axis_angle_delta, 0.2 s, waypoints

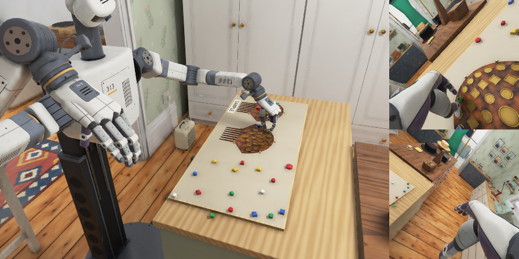R 400 -400 442, 0 0 -100, 100 0 0, 96, tips 15 -12 123, 21 106 124, 4 106 125, -13 107 122, -28 104 102. L 578 433 48, 0 0 -100, -97 26 0, 8, tips 15 -30 124, 15 -62 125, 7 -45 62, -10 -43 56, -22 -41 51. Base. Camera 738 -768 759, -34 78 -52, 92 38 -4

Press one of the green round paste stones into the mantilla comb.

right position: 0.0 0.0 0.0
left position: 0.8 -3.2 1.1; rotation: -0.08 0.86 -0.51 0.1; gripper: 1.0; thumb: 0.0 0.1 0.0; index: -0.1 -0.3 0.0; middle: 0.0 0.1 0.5; ring: 0.0 0.1 0.2; little: 0.0 0.1 0.3
base: 0.0 0.0 0.0
